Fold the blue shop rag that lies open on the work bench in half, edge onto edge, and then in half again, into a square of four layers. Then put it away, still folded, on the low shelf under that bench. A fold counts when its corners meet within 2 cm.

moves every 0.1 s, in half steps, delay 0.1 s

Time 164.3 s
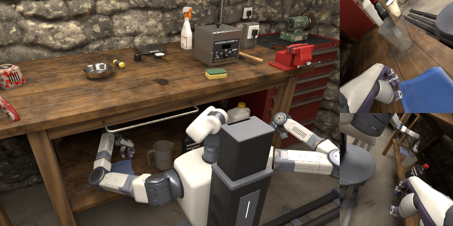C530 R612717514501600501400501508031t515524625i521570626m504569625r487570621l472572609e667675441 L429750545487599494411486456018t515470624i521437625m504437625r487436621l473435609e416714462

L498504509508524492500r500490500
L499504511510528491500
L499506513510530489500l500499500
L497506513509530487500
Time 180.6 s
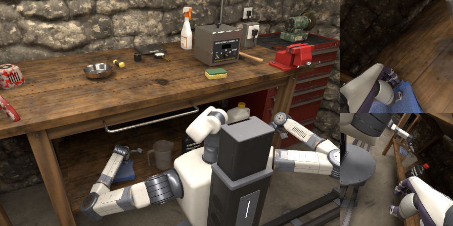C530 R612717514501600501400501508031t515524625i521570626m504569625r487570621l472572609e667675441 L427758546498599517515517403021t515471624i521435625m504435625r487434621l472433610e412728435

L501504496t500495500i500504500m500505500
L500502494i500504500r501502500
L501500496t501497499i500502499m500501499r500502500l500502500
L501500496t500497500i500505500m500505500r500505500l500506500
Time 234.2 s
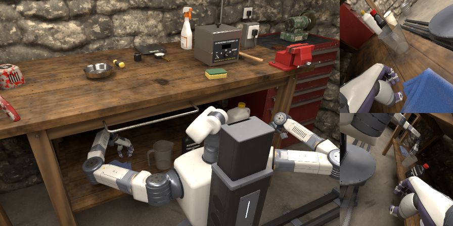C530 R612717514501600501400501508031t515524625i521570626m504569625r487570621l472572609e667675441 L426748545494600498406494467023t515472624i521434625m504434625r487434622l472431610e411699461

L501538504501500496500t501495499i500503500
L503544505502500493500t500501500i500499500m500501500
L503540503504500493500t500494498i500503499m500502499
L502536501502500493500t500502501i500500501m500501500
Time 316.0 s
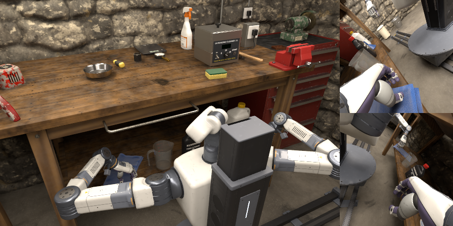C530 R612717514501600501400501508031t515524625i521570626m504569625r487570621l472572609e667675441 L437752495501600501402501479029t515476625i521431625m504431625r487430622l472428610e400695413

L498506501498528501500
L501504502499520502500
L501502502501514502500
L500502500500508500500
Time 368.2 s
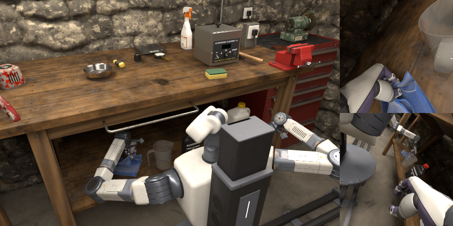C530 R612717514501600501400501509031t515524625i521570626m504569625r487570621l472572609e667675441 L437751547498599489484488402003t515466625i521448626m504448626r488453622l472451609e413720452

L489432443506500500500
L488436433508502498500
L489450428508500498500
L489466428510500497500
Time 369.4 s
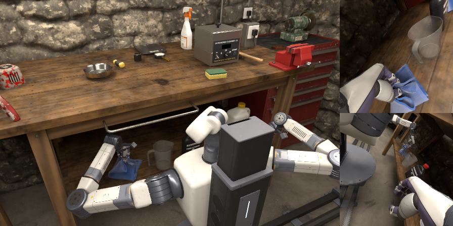C530 R612717514501600501400501509031t515524625i521570626m504569625r487570621l472572609e667675441 L433737523500600495484495401003t515466625i521448626m504448627r488453622l472451609e404713427

L510520553488502503500
L509522549490502503500
L508528545490500503500
L507534544492500502500
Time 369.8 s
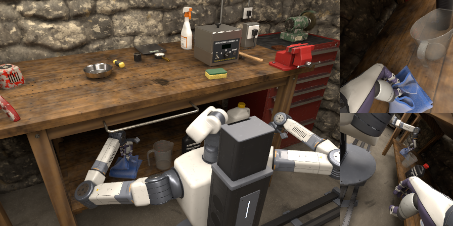C530 R612717514501600501400501508031t515524625i521570626m504569625r487570621l472572609e667675441 L435741533498599487483486402003t515466625i521448626m504448626r488453622l472451609e408716442

L506536538494500502500
L504536532494500502500
L505534526
L505530519
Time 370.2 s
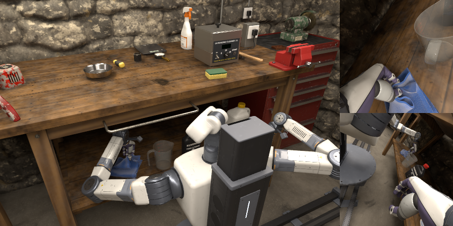C530 R612717514501600501400501508031t515524625i521570626m504569625r487570621l472572609e667675441 L436748541497598481483481403003t515467625i521449626m504448626r488453622l472451609e412718451

L501518510
hold
hold
hold
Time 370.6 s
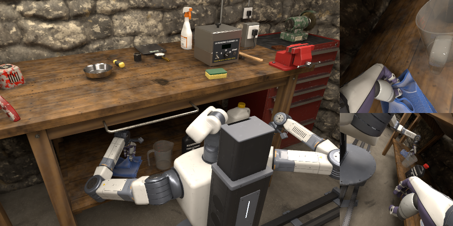C530 R612717514501600501400501508031t515524625i521570626m504569625r487570621l472572609e667675441 L436752544497598481483480403003t515467625i521449626m504448626r488453622l472451609e413719453

hold
L501512502
L502524506502498499500
L502530508
L502526506
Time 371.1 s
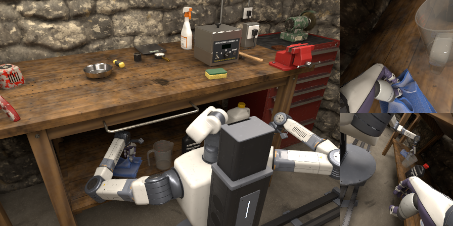C530 R612717514501600501400501509031t515524625i521570626m504569625r487570621l472572609e667675441 L436754544497598481484481403003t515467625i521449626m504448626r488453622l472451609e413720453

L501518502t502479493i499510496m501505497r500498500l500498501
L500512500t501490497i499500499m500499499r500493500l499494501
L500506500508500500500t500498499i500492501m500493499r500491500l500491500
L499502498514500498500i499491500r500491500
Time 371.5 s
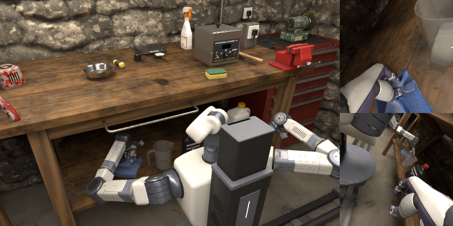C530 R612717514501600501400501509031t515524625i521570626m504569625r487570621l472572609e667675441 L436758545497598482484481403004t515466625i522447626m504447626r488450622l472449610e414722452

L500500500t500503499i500491498m500492499r500493499l500492500
L501502504504500499500i500495498r500494500l500493500
L502502506t500506499i500496499m500495500r500493500l500492500
L499500504502500499500t500508499i500496500m500495500r500492500l501492500
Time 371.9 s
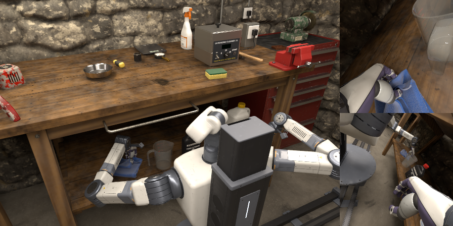C530 R612717514501600501400501509031t515524625i521570626m504569625r487570621l472572609e667675441 L437759546498599488484488402015t515468624i521437625m504438625r488440621l472438609e414723449

L500500506t500508499
L502500506504500499500t500509500i500495501m500495500r500494500l500494500
L502500506t500504501l500496500
L502500506504500499500t500505501i500494500m500495500r500495500l500494500
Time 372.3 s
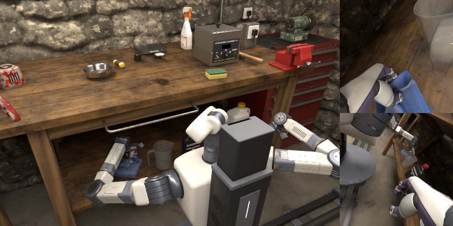C530 R612717514501600501400501509031t515524625i521570626m504569625r487570621l472572609e667675441 L437759547498599490484489402028t515476623i521433625m504433625r488432621l473430609e414724450

L502500506504500499500m500496500l500496500
L502500506504500499500t500506500i500495500m500495500r500495500l500495500
L502500506504500501500t501505500
L502500506t501506500i500495500m500495500r500495500l500495500
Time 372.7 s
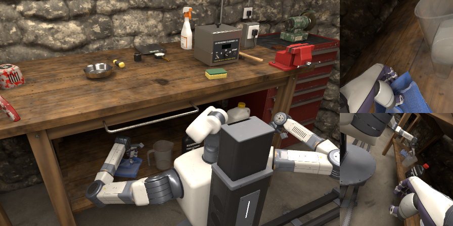C530 R612717514501600501400501508031t515524625i521570626m504569625r487570621l472572609e667675441 L437759548499600492484492402040t515482624i521427625m504427625r488427621l472424609e414724450

L502500506504500499500t500502500l500497500
L502500506504500499500t500502500r500497500
L501500504504500499500l500499500
L501500504506500498500t500500501
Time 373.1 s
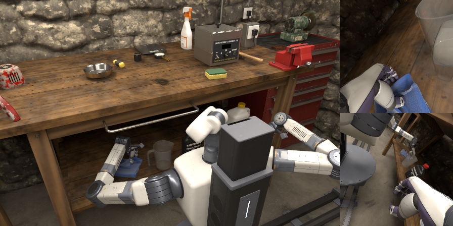C530 R612717514501600501400501508031t515524625i521570626m504569625r487570621l472572609e667675441 L437759549499600495484495401049t515486624i521422625m504422625r488422621l472420609e414725450

L501500504506500498500t500499500
L501500502504500499500t500498500
L499498502t500497500
hold
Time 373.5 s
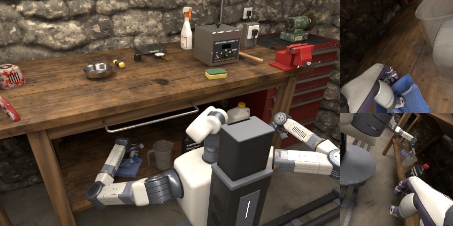C530 R612717514501600501400501508031t515524625i521570626m504569625r487570621l472572609e667675441 L438759550500600498484498401050t515487624i521422625m504422625r488421621l472419609e414725449

Lt500497500
hold
L500496500
L501476498
L500454492502496499500t500493500i500506500m500506500r500506500l500505500
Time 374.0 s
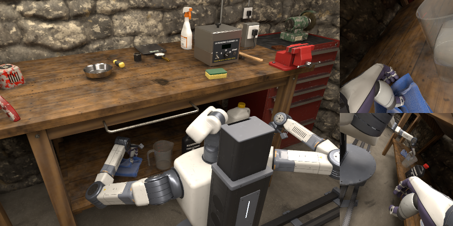C530 R612717514501600501400501508031t515524625i521570626m504569625r487570621l472572609e667675441 L437758550500600498484498401048t515485625i521422625m504422625r488421621l472419609e414725449

L494446477504484501500t500497500i500501500m500501500l500506500
L489452459506474500500t501491499i500504500m500502500r500506500l500506500
L487470452508468500500t500496500i500505500m500505500r500505500l500504500
L488488454510466499500t500496500i500505500m500505500r500505500l500505500
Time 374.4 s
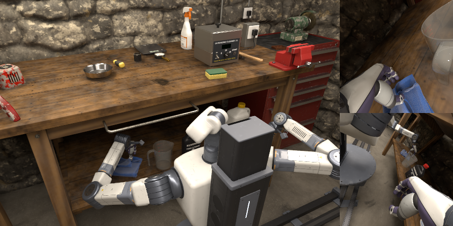C530 R612717514501600501400501508031t515524625i521570626m504569625r487570621l472572609e667675441 L436749546500600501494501400040t515479624i521425625m504424625r488427621l472425609e412723445

L487502458508466500500t499498500i500505500m500505500e489500449
L485504460508468500500t500496500i500502500m500501500e490498455
L489506466507472502500t501489497i500506499m500503499
L490506470507474502500t500497500i500502500m500501500
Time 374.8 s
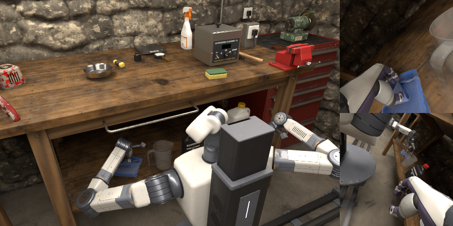C530 R612717514501600501400501509031t515524625i521570626m504569625r487570621l472572609e667675441 L433747537499600508518508402029t515475624i521431625m504430625r488432621l472430609e409722434

L492504479504480501500t500492498i500505499m500504499
L494504485502486501500t499506502i500498501m500501501
L498502492t500505501
hold
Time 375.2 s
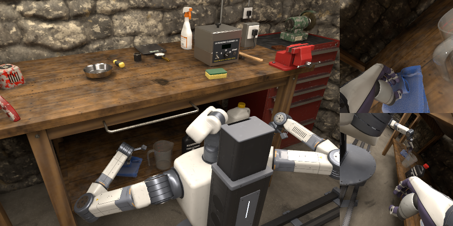C530 R612717514501600501400501509031t515524625i521570626m504569625r487570621l472572609e667675441 L432748532496599512533513406019t515468623i521435625m504433625r488432621l472430609e409723429

L500500500500500500500i500499500
Lt500501500
L500502500
L502512499
L502524499
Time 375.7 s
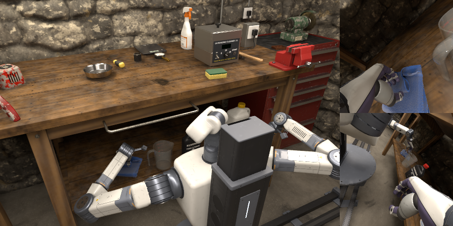C530 R612717514501600501400501509031t515524625i521570626m504569625r487570621l472572609e667675441 L432748532495599512533513407027t515474624i521432626m504432626r488432621l472430609e409724429

L502528499
L502526499t500499500i500501500m500501500r500502500l500502500
L502518499t500494499i500503499m500502499r500507500l500507500
L500512500499500498500t500495500i500505500m500505500r500504500l500505500
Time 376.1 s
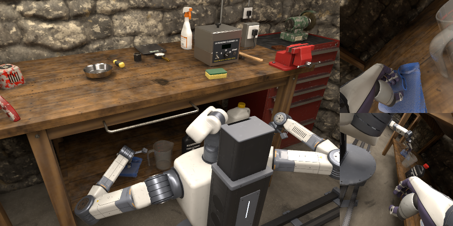C530 R612717514501600501400501508031t515524625i521570626m504569625r487570621l472572609e667675441 L432753532495599512533513407026t515474624i521432626m504433626r488432621l472430609e409725428

Lt500497499i500502499m500502499r500505500l500505500
L499502498t501491498i500505499m500503499r500503500l500503500
Lt501484495i499509497m501505498r500504500l500504500
L501500498t501483495i499509498
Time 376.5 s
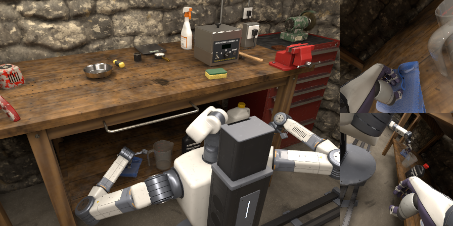C530 R612717514501600501400501508031t515524625i521570626m504569625r487570621l472572609e667675441 L432755532496599512533512407016t516468623i521437625m504436625r488439622l472437609e410726427

L501502498m500504499
L501502496502500501500i500506499m500503500r500502500l501502500
Lt501492497m500503500r500502500
L501498498t501491496i500507498m500504499r500503500l500502500
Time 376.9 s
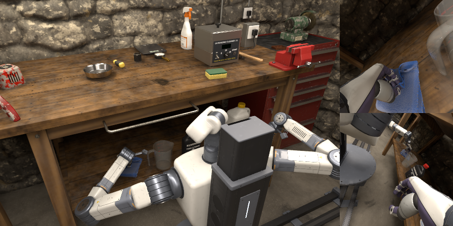C530 R612717514501600501400501508031t515524625i521570626m504569625r487570621l472572609e667675441 L432755531496599512533513407002t516458621i520441624m504441624r488441622l472440609e410726427

Lt501490496i500508498m500504499l500502500
L501498498t501489496r500502500
hold
Lt501488496i500508497m500504499r500502500l500502500
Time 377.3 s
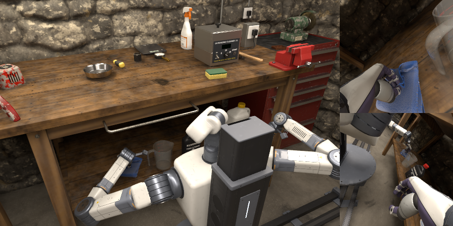C530 R612717514501600501400501509031t515524625i521570626m504569625r487570621l472572609e667675441 L432755531496599513533514407001t516459622i521442625m504443624r488444622l472442609e409726426

hold
Lt501488495i499509497
Lt501487495i499510497m500504499r500501500l500501500
hold
L499498502t501487495r500501500l500501500
L500484506496496499500i499511496m501504498r500501500l500501500
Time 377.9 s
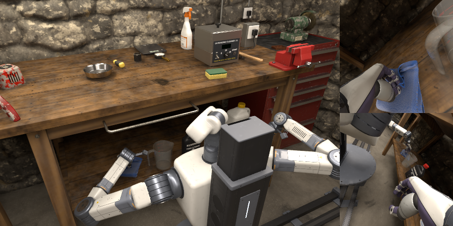C530 R612717514501600501400501509031t515524625i521570626m504569625r487570621l472572609e667675441 L432755531496599513533513407000t516458622i521442625m504444625r488447622l472445609e409726426

L497468513493492498500r500501500l500501500
L491462521491484496500
L484466527491478496500
L474472536490474494500
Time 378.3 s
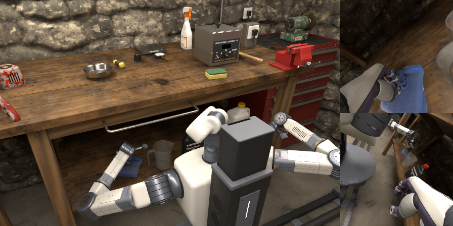C530 R612717514501600501400501509031t515524625i521570626m504569625r487570621l472572609e667675441 L431749534497600507541508409000t516458622i520442625m505444624r488448622l472446609e410725432

L468480542488474495500
L465488547488472493500t501486494
L464498551488470493500
L463510549488470493500
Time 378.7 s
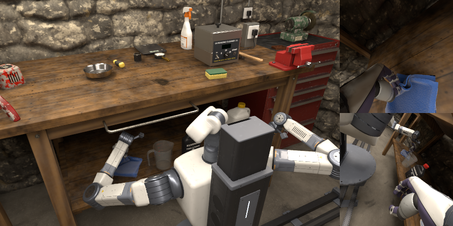C530 R612717514501600501400501508031t515524625i521570626m504569625r487570621l472572609e667675441 L425745542501600499558498419000t516459622i520442625m505444624r488448622l472446609e413724446

L467518546490472492500
L473524538492476492500
L479524530494480493500
L488516516497488497500
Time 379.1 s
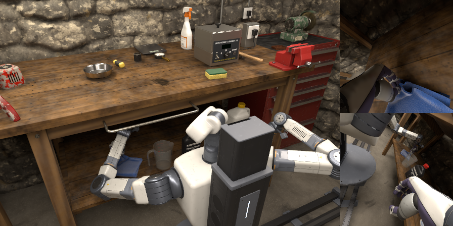C530 R612717514501600501400501508031t515524625i521570626m504569625r487570621l472572609e667675441 L419749551508599492572489432000t515459622i520443625m505444624r488448622l472446609e418723458

hold
hold
L500500500
L499502502
L494512508498496499500
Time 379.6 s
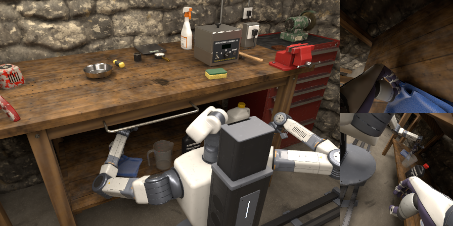C530 R612717514501600501400501508031t515524625i521570626m504569625r487570621l472572609e667675441 L418750552509599492574488434000t515459623i520443625m505444624r488448622l472446609e419723460

L489520511498492499500e505496511
L489524511499492498500
L490522509500494500500i500510497
L493516506t501491497i500507498m500502499r500498500l500498500
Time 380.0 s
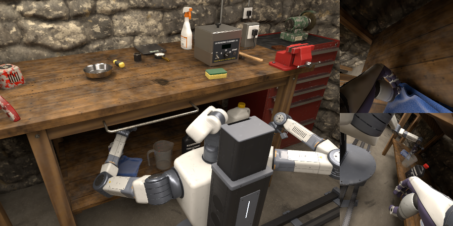C530 R612717514501600501400501509031t515524625i521570626m504569625r487570621l472572609e667675441 L416754554511599491577486438000t515459623i520443625m505444624r488448622l472446609e420723462

L497510503t500502500i501499499m499497500r500492500l500494500
L499502502502500501500t500510502i500494500m499493501r500489500l500493500
L497500503t500511502m500493501l500494500
L497500503503500503500t500513502i500492501m500492501r500492500l500491500
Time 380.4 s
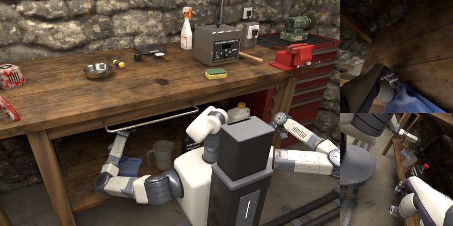C530 R612717514501600501400501508031t515524625i521570626m504569625r487570621l472572609e667675441 L415756555510599491578487438006t515462623i521441625m504441625r488441621l472441609e421723462

L496498501503500505500t500507500m500495500
L496498501t500506500i500494500m500495500r500494500l500492500
L497496503503500503500l500495500
L497492503503500503500i500498500
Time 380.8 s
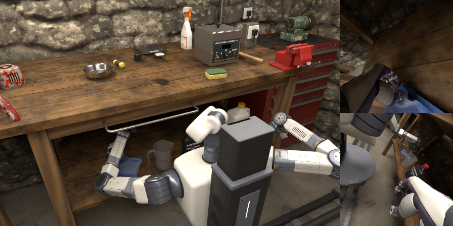C530 R612717514501600501400501509031t515524625i521570626m504569625r487570621l472572609e667675441 L414756555508599493578490438025t515473624i521433625m504433625r488433622l472432610e420724462

L499486502503500503500
L500476500503504503500
L506466498503508505500
L513460494503514505500
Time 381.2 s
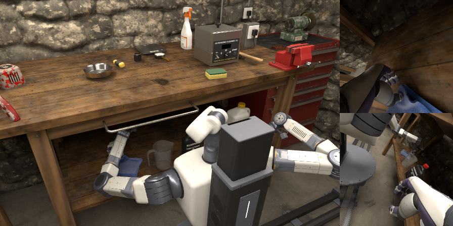C530 R612717514501600501400501509031t515524625i521570626m504569625r487570621l472572609e667675441 L414753556505600496577493437029t515475625i521431625m504431626r488430622l472429610e420723462

L521460494503520503500
L515474496
L508490498500506500500
hold
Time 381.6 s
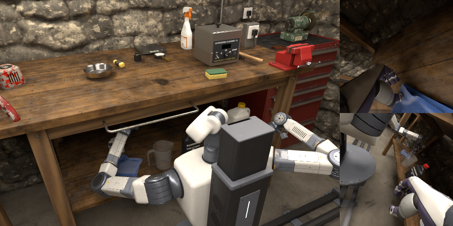C530 R612717514501600501400501509031t515524625i521570626m504569625r487570621l472572609e667675441 L417745555502600497571497429029t515475625i521431625m504431626r488430622l472428610e418721460

hold
L508500498500508500500t500498500m500501500r500503500l500503500
L515500496502518499500t500494499i500503499m500502499
L525498493502526499500t500497500i500503500m500503500
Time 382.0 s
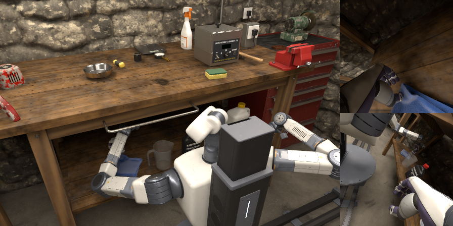C530 R612717514501600501400501508031t515524625i521570626m504569625r487570621l472572609e667675441 L417745555502600497569496427029t515475625i521431625m504431626r488431622l472429610e418721460

L529498492500532500500t500494499i500503500m500502500
L533498493501534502500t500501500i500501500
L531498494502534501500
L533500493502534499500e489496482
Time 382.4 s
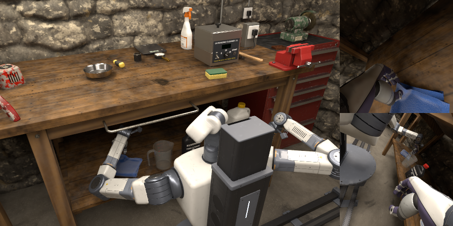C530 R612717514501600501400501508031t515524625i521570626m504569625r487570621l472572609e667675441 L423745553501600497552497414021t515470624i521434625m504434625r488433622l472431610e416722456

L533502493502534499500
L531504492502534499500
L531506492502534499500
L531506494502534499500
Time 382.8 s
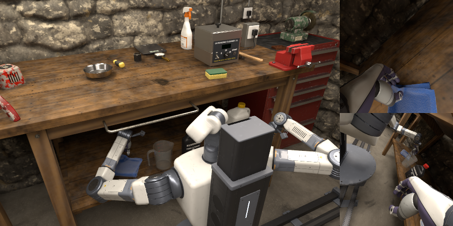C530 R612717514501600501400501509031t515524625i521570626m504569625r487570621l472572609e667675441 L430745552500600499529499404023t515472624i521434625m504434625r488433622l472431610e414722453

L531508494502534499500
L530510494504534499500
L530510494504534499500
L531510494502534499500
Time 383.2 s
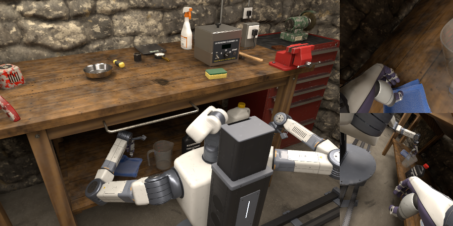C530 R612717514501600501400501509031t515524625i521570626m504569625r487570621l472572609e667675441 L436747551500600500504500400023t515472624i521434625m504434625r488433622l472431610e414723450

L531510494502534499500
L527510493504530499500
L521510494502526499500
L515506496502520499500
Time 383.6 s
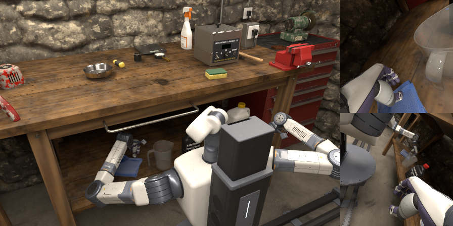C530 R612717514501600501400501509031t515524625i521570626m504569625r487570621l472572609e667675441 L443749549500600502481502402023t515472624i521434625m504434625r488433622l472431610e414724449

L512504499502514499500
L506502498
L502502499
hold
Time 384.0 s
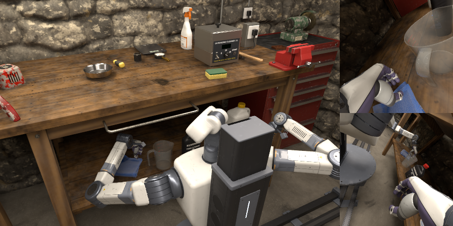C530 R612717514501600501400501509031t515524625i521570626m504569625r487570621l472572609e667675441 L445750549501600504470504405023t515472624i521434625m504434625r488433622l472431610e414725449

hold
L502516499
L502532501498500499500
L502538501496500499500
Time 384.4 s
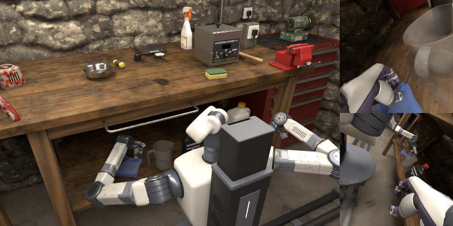C530 R612717514501600501400501508031t515524625i521570626m504569625r487570621l472572609e667675441 L446752549501600503470504405023t515472624i521434625m504434625r488433622l472431610e414725448

L501530502496500501500
L500520500500500500500
L499512498506500498500t500498500i500502500m500502500r500503500l500502500
L499506496508500498500t501495499i500501500m500502499r500506500l500505500
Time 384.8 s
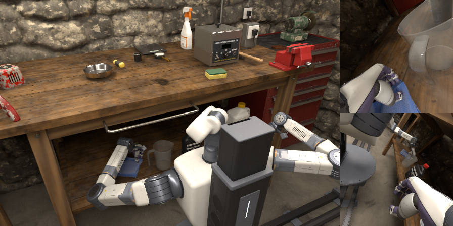C530 R612717514501600501400501508031t515524625i521570626m504569625r487570621l472572609e667675441 L446758549502600502470502405023t515472624i521434625m504434625r488433622l472431610e415727448

L499502496t501488497i500505499m500504499l500505500
L499502496502500499500t502481494i500509497m500505498r500504500l500504500
L497500495
L497500495i500506499m500504499r500502500l500502500
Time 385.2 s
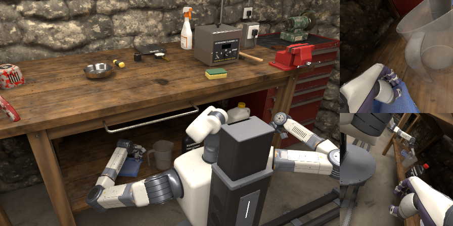C530 R612717514501600501400501509031t515524625i521570626m504569625r487570621l472572609e667675441 L446759548502600505470506405003t516458620i521441623m504439624r488439622l472437610e415728446

L498500494
L498500494502500499500t500494498m500503500r500502500l500502500
L498500492504500499500t500493498i500505499m500503500r500502500l500503500
L498500492506500498500t500492497i499506498m500503499r500502500
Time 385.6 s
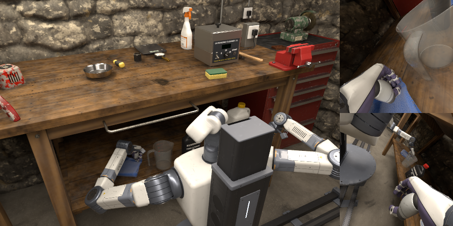C530 R612717514501600501400501509031t515524625i521570626m504569625r487570621l472572609e667675441 L445758547502600506470507405001t517457620i521442624m504441624r488441622l472439610e414728444

L498502494t500492497m500504499r500502500l500503500
L499502496504500499500t500491497i499507498r500502500
L499500496i500507498
L499500496502500499500i500508498r500502500
